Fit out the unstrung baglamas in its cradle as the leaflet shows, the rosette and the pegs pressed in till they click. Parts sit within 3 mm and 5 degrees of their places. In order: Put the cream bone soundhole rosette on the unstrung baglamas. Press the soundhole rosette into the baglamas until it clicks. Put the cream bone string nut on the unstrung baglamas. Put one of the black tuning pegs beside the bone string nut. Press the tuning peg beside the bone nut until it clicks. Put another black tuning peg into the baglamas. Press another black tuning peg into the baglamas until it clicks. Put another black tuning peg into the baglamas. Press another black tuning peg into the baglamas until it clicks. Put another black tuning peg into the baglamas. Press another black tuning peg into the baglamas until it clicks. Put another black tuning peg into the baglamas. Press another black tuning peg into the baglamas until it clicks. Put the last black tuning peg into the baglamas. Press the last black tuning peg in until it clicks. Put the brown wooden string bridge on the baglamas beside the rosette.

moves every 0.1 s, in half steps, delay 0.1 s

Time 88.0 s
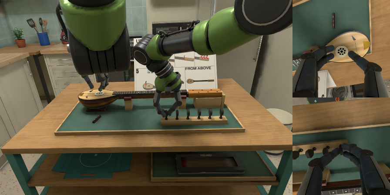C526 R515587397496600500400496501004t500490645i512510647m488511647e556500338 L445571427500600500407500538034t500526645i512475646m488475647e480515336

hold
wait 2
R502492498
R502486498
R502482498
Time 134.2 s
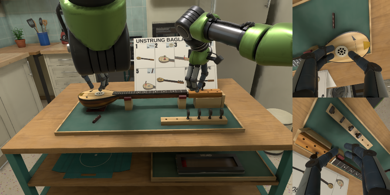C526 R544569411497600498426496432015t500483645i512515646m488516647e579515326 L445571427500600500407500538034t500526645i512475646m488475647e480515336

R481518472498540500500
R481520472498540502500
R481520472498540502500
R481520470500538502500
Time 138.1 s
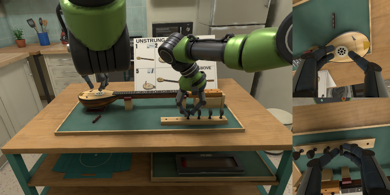C526 R536586396495600500400495502007t500487645i512512646m488512646e572512329 L445571427500600500407500538034t500526645i512475646m488475647e480515336

Rt500505498i500496499m500496499
Rt500507497i500494497m500494498
Rt500506498i500495498
hold
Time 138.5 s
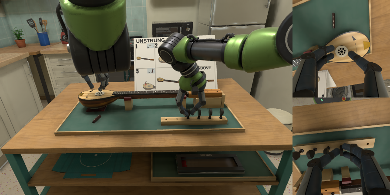C526 R536586396495600500400495502004t500489644i512511646m488510645e572512329 L445571427500600500407500538034t500526645i512475646m488475647e480515336

hold
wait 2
R502492498
R502486498
R502482498
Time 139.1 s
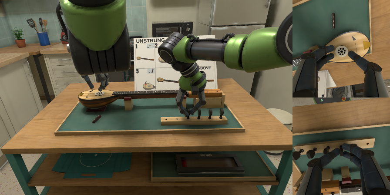C526 R536586396495600500400495502004t500489644i512510646m488510645e572512329 L445571427500600500407500538034t500526645i512475646m488475647e480515336

R502480498
R502478498
R504478499
R504476503500496500500
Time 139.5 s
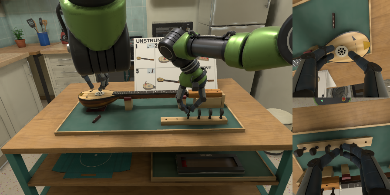C526 R536583396495600500400495502004t500489644i512510646m488510645e573513328 L445571427500600500407500538034t500526645i512475646m488475647e480515336

R505476507500492500500
R508474514500484500500
R510474522500476500500
R513476529500468500500
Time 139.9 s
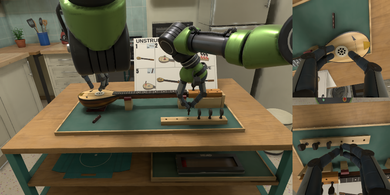C526 R536579398495600500400495496004t500489644i512510646m488510645e573513328 L445571427500600500407500538034t500526645i512475646m488475647e480515336

R514476533500464500500
R519478532500462500500
R523480529502464500500
R528480525502464500500
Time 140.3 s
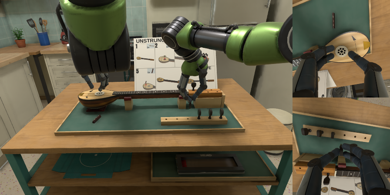C526 R539575404496600498403495475004t500489644i512510646m488510645e574513329 L445571427500600500407500538034t500526645i512475646m488475647e480515336

R532480524502464500500
R536480523502462498500
R539482521502462498500
R539482521504462499500
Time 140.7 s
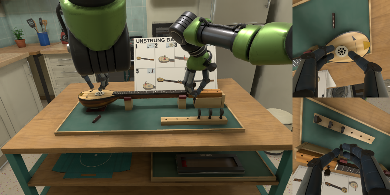C526 R544572408496600498411496455004t500489644i512510646m488510645e577514328 L445571427500600500407500538034t500526645i512475646m488475647e480515336

R537484519504460499500
R539484521504460499500
R540482524504460499500
R542482524504460499500
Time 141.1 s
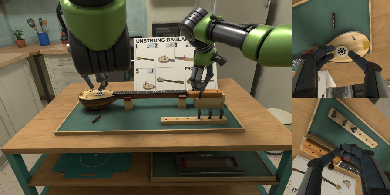C526 R550569412497600499423497436004t500489644i512510646m488510645e581516326 L445571427500600500407500538034t500526645i512475646m488475647e480515336

R542484524504460501500
R539488521504460501500
R537492521502462500500
R533494522502462500500
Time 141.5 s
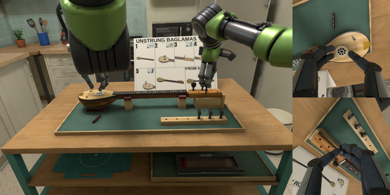C526 R557567416497600500440498420004t500489644i512510646m488510645e585517324 L445571427500600500407500538034t500526645i512475646m488475647e480515336

R529496521502464500500
R524498523502464500500
R520496522502466500500
R520496524502466500500
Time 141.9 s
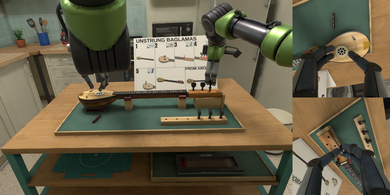C526 R561567420497600500459499409004t500489644i512510646m488510645e587518324 L445571427500600500407500538034t500526645i512475646m488475647e480515336

R518494524502468500500
R518496524502468500500
R514498523500470500500
R512500523500472500500
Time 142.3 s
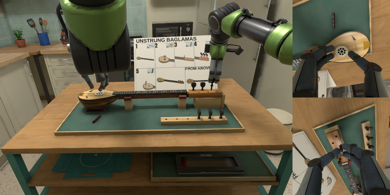C526 R564566425497600500477499403004t500489644i512510646m488510645e589518325 L445571427500600500407500538034t500526645i512475646m488475647e480515336

R510502522500472502500
R509504520502474502500
R509504518502476500500
R507502516502478500500
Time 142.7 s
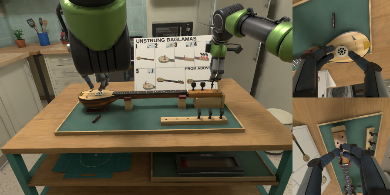C526 R565567429497600499493499400004t500490644i512510646m488510645e590517328 L445571427500600500407500538034t500526645i512475646m488475647e480515336

R507500516500480500500
R506500511500486500500
R503500505
hold
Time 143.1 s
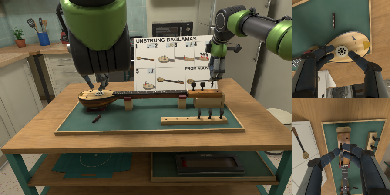C526 R566568431497600499504499400004t500490644i512510646m488510645e590516330 L445571427500600500407500538034t500526645i512475646m488475647e480515336

hold
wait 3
R501500496
hold
hold
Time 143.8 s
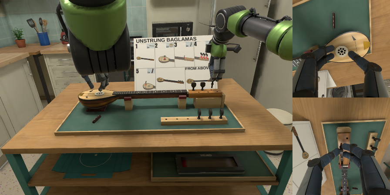C526 R566568431497600499504499400004t500490644i512510646m488510645e590516330 L445571427500600500407500538034t500526645i512475646m488475647e480515336

hold
R500500498498498500500
R499504496498496500500
R499506496496496499500
R499508496
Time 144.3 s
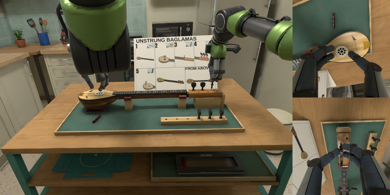C526 R566568431498600498505498400004t500490644i512510646m488510645e590516330 L445571427500600500407500538034t500526645i512475646m488475647e480515336

hold
hold
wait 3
R502500500
R504502503
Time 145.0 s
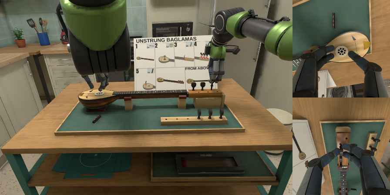C526 R566569431498600497506497400004t500490644i512510646m488510645e590515331 L445571427500600500407500538034t500526645i512475646m488475647e480515336

R504502503
hold
Ri500496499m500495498
hold
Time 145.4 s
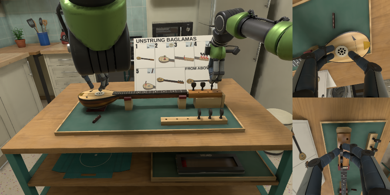C526 R566570431498600497506497400004t500490644i512510646m488510645e590515331 L445571427500600500407500538034t500526645i512475646m488475647e480515336

hold
hold
R500500498
R500502498
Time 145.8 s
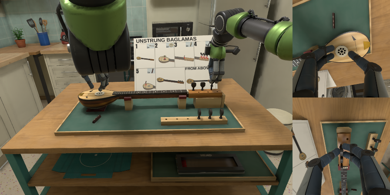C526 R566570431498600497506497400004t500490644i512510646m488510645e590515331 L445571427500600500407500538034t500526645i512475646m488475647e480515336

R500504498
R500504498
R503506496
R503504496
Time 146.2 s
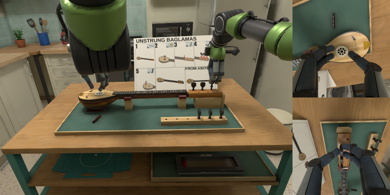C526 R566570432498600497506497400003t500490644i512510646m488510645e590515331 L445571427500600500407500538034t500526645i512475646m488475647e480515336

R503506496
hold
R500506498
R500508498
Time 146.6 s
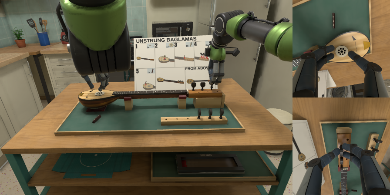C526 R566571431498600497506497400003t500490644i512510646m488510645e590515331 L445571427500600500407500538034t500526645i512475646m488475647e480515336

R500508498
R500506498
R500504498
hold
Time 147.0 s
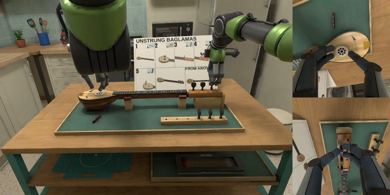C526 R566572431498600497506497400003t500490644i512510646m488510645e590515331 L445571427500600500407500538034t500526645i512475646m488475647e480515336

hold
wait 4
R500498498
R500496498500498500500
R500494498500496500500
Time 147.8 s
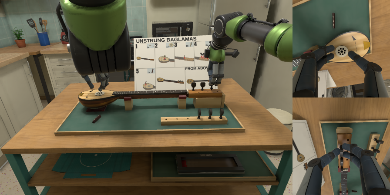C526 R566572431498600497506497400003t500490644i512510646m488510645e590515331 L445571427500600500407500538034t500526645i512475646m488475647e480515336

R502496500500492502500
R502496500500490502500
R500498498502492500500
R500498498502494500500
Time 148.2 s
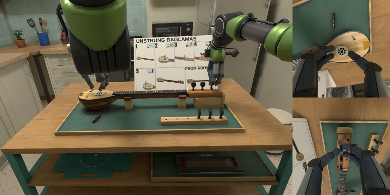C526 R566572432498600497509497401003t500490644i512511646m488510645e590515332 L445571427500600500407500538034t500526645i512475646m488475647e480515336

hold
hold
hold
hold
Ri500494498
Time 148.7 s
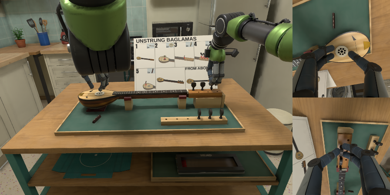C526 R566572432498600497512497401003t500490644i512511646m488509645e590515331 L445571427500600500407500538034t500526645i512475646m488475647e480515336

Rt500503499i500496499m500497499
Rt500501500i500499500m500499500
Rt500499500i500501500m500501500
Rt500498500i500502500m500502500
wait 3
R501492496500502500500
R500484498500504500500
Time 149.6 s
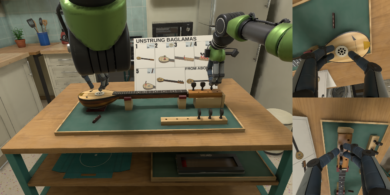C526 R566572432498600497512498401008t500487644i512513646m488512645e590515331 L445571427500600500407500538034t500526645i512475646m488475647e480515336

R500476498502510498500i500501500m500501500
R500474500503514496500t500498501i500502500m500502501
R498474498503520496500
R498478500505520497500t500498501m500502501
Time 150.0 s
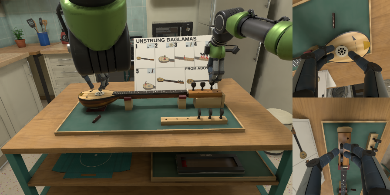C526 R565568432499600498505499400010t500486645i512514646m488513646e589515331 L445571427500600500407500538034t500526645i512475646m488475647e480515336

R500484498503514496500t500498500
hold
Rt500499500m500501500
hold
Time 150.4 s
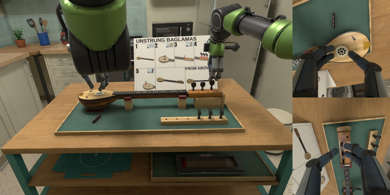C526 R565566432500600500499500400013t500484645i512515646m488514646e589515331 L445571427500600500407500538034t500526645i512475646m488475647e480515336

R500498498m500501500
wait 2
R500498498t500504500i500495500m500495500
R500498500
Rt500504500
Rt500504500i500495500m500495500
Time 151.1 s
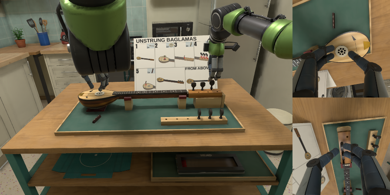C526 R565566432500600500499500400008t500487645i512512647m488512647e589515331 L445571427500600500407500538034t500526645i512475646m488475647e480515336

R500500498t500504500i500495500m500495500
Rt500504500i500495500m500495500
Rt500504500i500496500m500496500
Rt500503499i500498499m500498499
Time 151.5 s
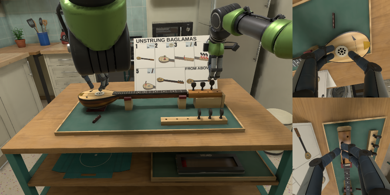C526 R565566432500600500499500400000t500492645i512506647m488506647e589515331 L445571427500600500407500538034t500526645i512475646m488475647e480515336

R501502496t500512494i500490495m500490495
R503506496t500521488i500482491m500482491
R503512496t500525484i500479489m500479489
R502514498
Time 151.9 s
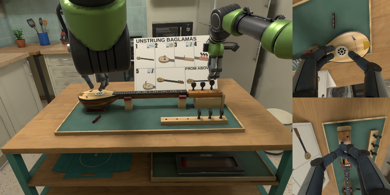C526 R565567432500600500499500400000t500497643i512502645m488502645e589515331 L445571427500600500407500538034t500526645i512475646m488475647e480515336

R500516498t500521486
R500518498
R501516496
hold
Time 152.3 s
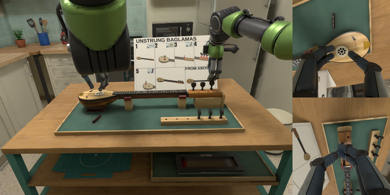C526 R565569432500600500499500400000t500500641i512499644m488500644e589515331 L445571427500600500407500538034t500526645i512475646m488475647e480515336

hold
R501510494t500518488
R501510494
R501512494
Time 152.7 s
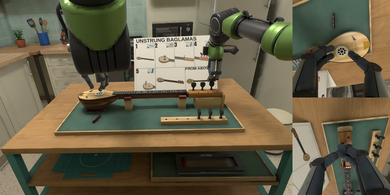C526 R565570432500600500498500400000t500500641i512499644m488499644e589515331 L445571427500600500407500538034t500526645i512475646m488475647e480515336

R501512494
hold
hold
R501514494t500518489
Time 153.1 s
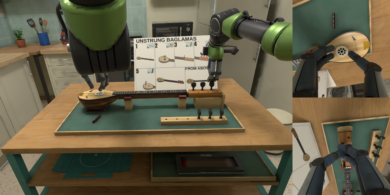C526 R565570432500600500499500400000t500501641i512499644m488499644e589515331 L445571427500600500407500538034t500526645i512475646m488475647e480515336

hold
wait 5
R501498496
R499498492
R499490492
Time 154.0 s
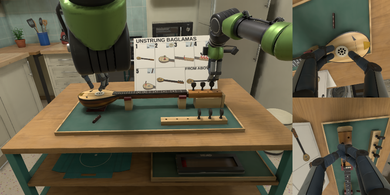C526 R565570432500600500498500400000t500501641i512499644m488499644e589515331 L445571427500600500407500538034t500526645i512475646m488475647e480515336

R499484492i500485491m500484491
R501480494t500510494i500492495m500492495
R503484496t500495501i500506500m500506500
Rt500484504i500515502m500515502
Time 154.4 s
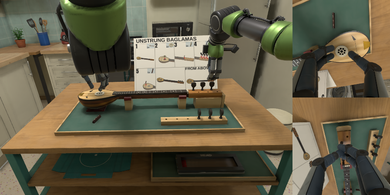C526 R565568432500600500499500400000t500500641i512500644m488500644e589515331 L445571427500600500407500538034t500526645i512475646m488475647e480515336

R502496498t500484504i500515502m500515502
hold
R502498498
hold
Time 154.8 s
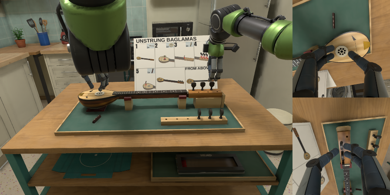C526 R565567432500600499499499400013t500485645i512514646m488514646e589515331 L445571427500600500407500538034t500526645i512475646m488475647e480515336

hold
hold
R498496489500508500500
R495496483500514500500
R494494479500520500500
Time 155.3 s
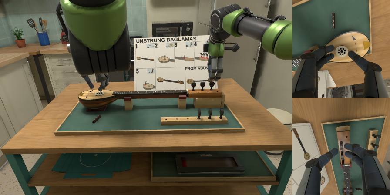C526 R565567431500600499496499400015t500484645i512516646m488516646e589515331 L445571427500600500407500538034t500526645i512475646m488475647e480515336

R492496476500522500500
R493496474500524500500
R489496472498524500500
R489494472498526502500
